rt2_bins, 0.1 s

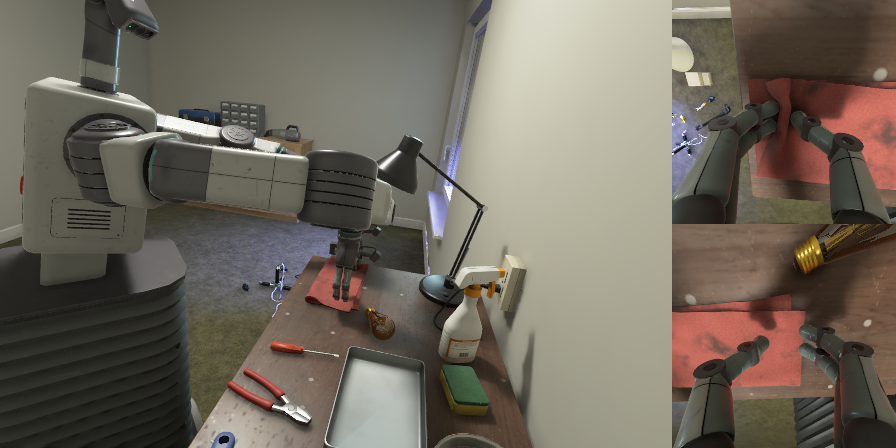R 552 -233 807, 0 0 -100, -71 -70 0, 33, tips 0 -25 145, 12 24 147, -12 24 146. L 706 -78 782, 13 -5 -99, -74 -67 -7, 13, tips 0 16 146, 12 -13 147, -12 -16 147. Camera 49 -885 1297, 54 77 -35, 83 -54 9

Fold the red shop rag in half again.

0 128 128 128 128 128 128 190 128 128 128 128 128 128 128 128 128 127 127 128 128 127 128 247 128 127 128 128 129 128 128 129 128
